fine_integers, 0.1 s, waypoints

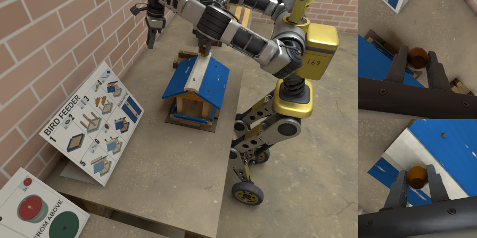R 377 87 257, 0 0 -100, -91 42 0, 29. L 584 207 315, 20 14 -97, 59 -81 1, 29. Base. Camera 135 1004 794, 26 -64 -72, -93 -37 0
37701,8701,25708,-16952,26446,15,2857,58380,20692,31503,-29027,-9444,-3627,2861,0,0,0

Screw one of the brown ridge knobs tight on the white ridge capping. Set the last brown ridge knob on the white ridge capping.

37671,8741,25723,-16913,26524,79,1884,52985,22399,36405,-26493,-14407,-3230,0,-23,-4,-4
